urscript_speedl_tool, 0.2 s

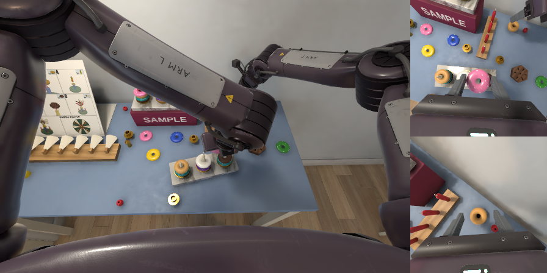R 121 562 575, -30 91 30, 71 0 70, 68. L 38 473 289, -11 91 41, 97 0 25, 56. Base. Head -2 56. Camera 632, 0 83 55, 100 0 0

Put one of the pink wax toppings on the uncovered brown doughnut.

speedl(in_tool([0.000, 0.000, 0.000, 0.00, 0.00, 0.00]), a=5) # right
rq_move(97) # right
speedl(in_tool([-0.036, 0.096, 0.069, 0.00, 0.00, 0.00]), a=5) # left
rq_move(132) # left
set_base([0.000, 0.000, 0.00])
set_head([0.00, 0.00])
